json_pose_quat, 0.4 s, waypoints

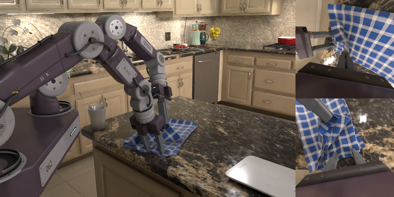R 402 230 18, 19 29 -94, 84 -54 0, 52. L 444 331 78, 13 -55 -83, 43 78 -46, 3. Camera 410 -694 480, -3 96 -28, 100 2 -3
{"right": {"position": [0.402, 0.230, 0.018], "rotation": [0.084, -0.865, -0.471, -0.153], "gripper": 0.052}, "left": {"position": [0.444, 0.331, 0.078], "rotation": [0.123, 0.192, 0.936, -0.268], "gripper": 0.003}}

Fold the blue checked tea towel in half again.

{"right": {"position": [0.407, 0.227, 0.017], "rotation": [0.121, -0.865, -0.470, -0.128]}, "left": {"rotation": [0.123, 0.192, 0.936, -0.269], "gripper": 0.000}}
